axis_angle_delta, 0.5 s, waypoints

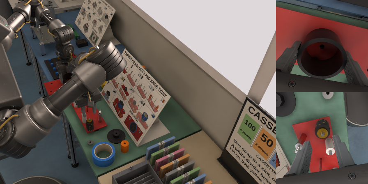R 396 -44 131, 0 0 -100, -100 -1 0, 39. L 419 332 48, 0 0 -100, 100 -1 0, 73. Camera 105 -903 1064, 40 63 -66, 87 -49 6

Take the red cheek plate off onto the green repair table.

right position: 0.0 0.0 0.0; rotation: -0.21 -0.95 -0.21 0.1; gripper: 4.9
left position: 0.0 0.1 -1.5; rotation: -0.07 -0.09 0.99 0.9; gripper: 6.3
